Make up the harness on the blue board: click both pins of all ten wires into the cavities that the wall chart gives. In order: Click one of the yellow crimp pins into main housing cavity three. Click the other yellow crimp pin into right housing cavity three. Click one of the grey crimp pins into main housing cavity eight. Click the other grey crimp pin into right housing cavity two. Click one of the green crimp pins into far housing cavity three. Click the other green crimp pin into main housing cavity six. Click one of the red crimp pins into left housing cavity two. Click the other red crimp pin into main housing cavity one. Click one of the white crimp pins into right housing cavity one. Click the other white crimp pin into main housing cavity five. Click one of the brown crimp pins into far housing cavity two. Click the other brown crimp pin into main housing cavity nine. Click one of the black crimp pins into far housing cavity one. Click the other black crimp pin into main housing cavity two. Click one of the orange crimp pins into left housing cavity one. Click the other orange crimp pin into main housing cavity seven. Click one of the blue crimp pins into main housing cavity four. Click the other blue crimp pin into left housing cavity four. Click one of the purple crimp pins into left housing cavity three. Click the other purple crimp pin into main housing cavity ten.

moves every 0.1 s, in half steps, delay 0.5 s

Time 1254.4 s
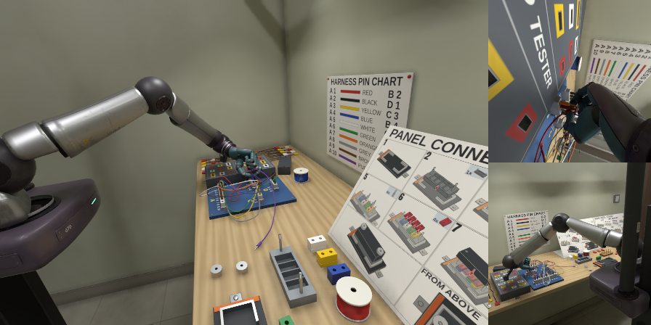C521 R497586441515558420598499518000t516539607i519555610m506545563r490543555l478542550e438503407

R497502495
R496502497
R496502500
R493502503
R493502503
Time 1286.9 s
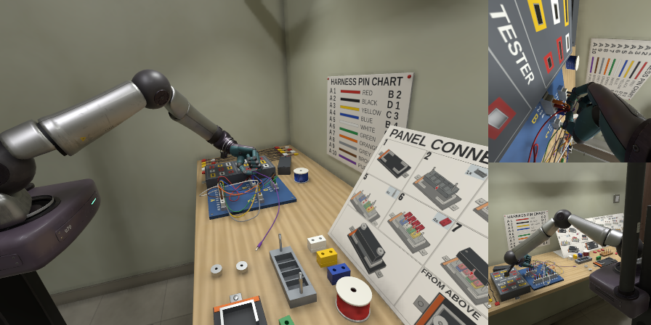C521 R499584440514562423598500518000t518540606i523551608m507544567r490542560l478541554e439499404

Rm500500501r500500501l501500500
Rl501500501
R499500498
R495506498m500500501
R493512499
R491518500
R488524499m500500501r500500501l500499501
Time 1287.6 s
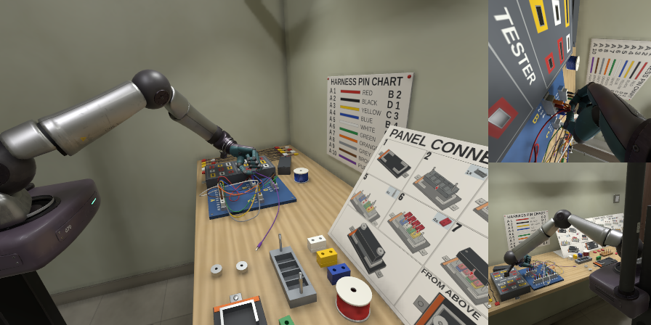C521 R498584440515562423598500518000t517541606i520551608m507544567r490541560l478541554e439499404

R488528499
R488530499t503504498i501494496
R489526496t504504499i501492495
R488524494t505505500
R490522498t506505500i502491495
R491522500t506505499i502490494
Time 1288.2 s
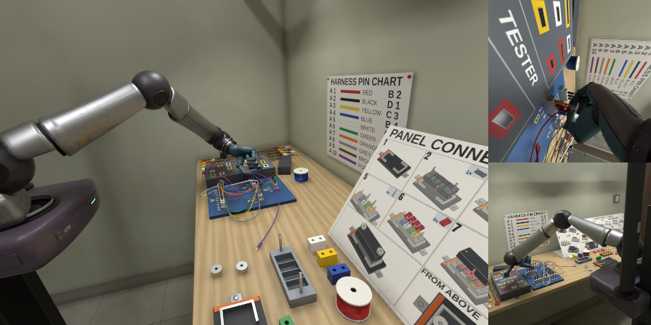C521 R498584440515562423598499518000t516541605i520551608m507544568r490541560l479541555e439500405

R493522499
R493522499t506506499i496487491m500500499r500500499l501501499
R496518497
Rt509507499i501486491
hold
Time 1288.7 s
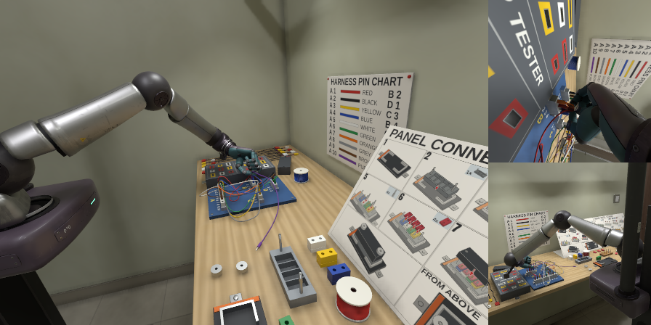C521 R497585440515562423598499518000t512542603i520554609m507544569r490541561l478540555e439500405

Rt509508498i501485490m500500499r500500499l500500499
hold
Rt509510497i503485489m500501498r500500498
hold
Rt509511496i503484488r500501499l500500499
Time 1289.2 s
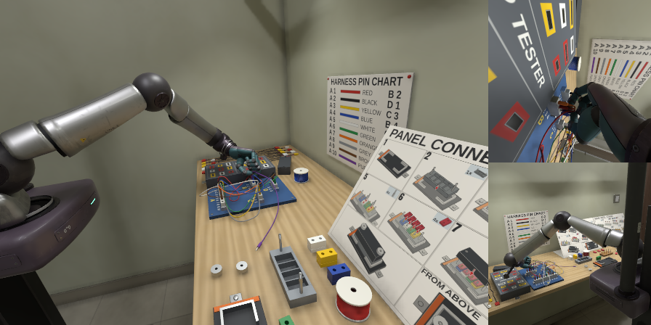C521 R498586441515562423598499518000t510542602i521555610m507544568r490541560l479540555e438501405

R493518494
R492518493t509512495i503483487m500500499r499501499l500501499
R489518492
R489520490t510513495i504482486m500500499
hold
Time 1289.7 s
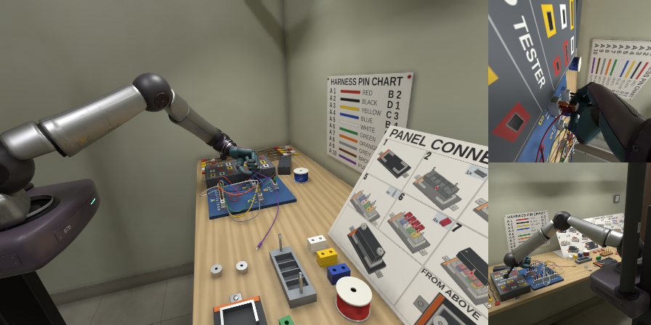C521 R498586441515562423598499518000t510542602i519554610m507545566r490541559l479540554e438501405

R486520493
R488520494t510512496i505481486m500500499r500500499l500500499
R491522495
hold
R493522494
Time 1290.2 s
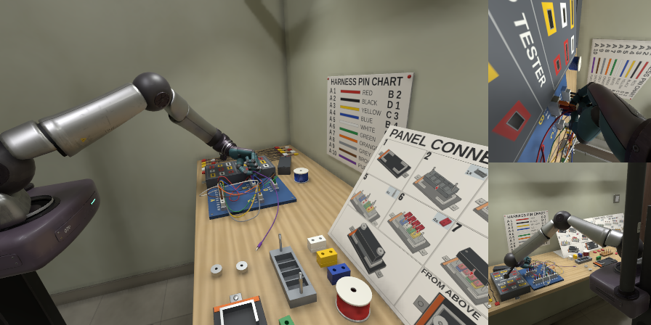C521 R498586440515562423598499518000t510544601i519553609m507545565r489542558l478541552e439501405

R492522493
Rt510512495i505480485m500500499r500501499
R490522494
hold
hold
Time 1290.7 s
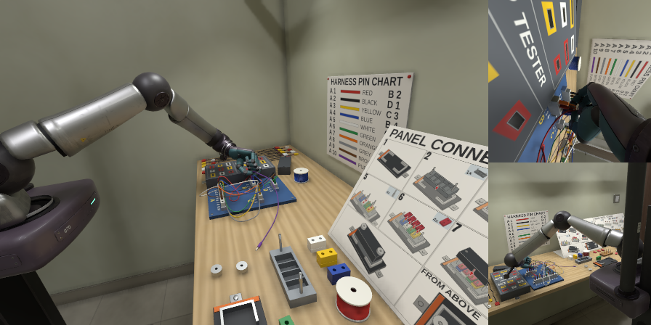C521 R498586440515562423598498518000t510545601i519553609m507545564r490542557l478541552e439501405

hold
hold
hold
hold
hold
